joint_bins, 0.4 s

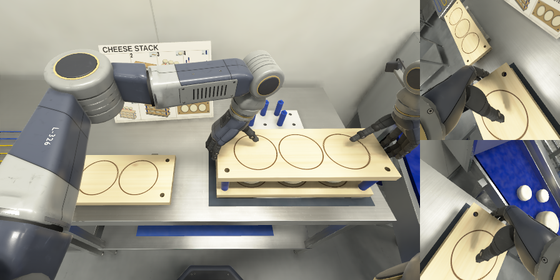R joints 72 97 -95 84 83 -89 101, 457 -455 180, -1 38 -93, -1 -93 -38, 96, tips 15 -12 123, 21 106 124, 4 106 125, -12 106 122, -28 105 102. L joints -6 95 -95 69 93 -102 165, 457 -72 179, 0 -38 -93, 2 -93 38, 96, tips 15 12 123, 21 -107 124, 4 -108 125, -13 -108 121, -28 -105 102. Torso joints 583. Base. Head 0 52. Camera 110 -3 637, 62 0 -79, 0 -100 0

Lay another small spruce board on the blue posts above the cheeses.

129 125 128 129 127 131 128 236 128 128 128 128 128 128 128 128 128 128 129 128 128 128 128 128 127 127 128 127 128 128 240 128 128 128 128 127 128 128 128 128 128 128 128 128 128 128 128 128 128 128 128 128
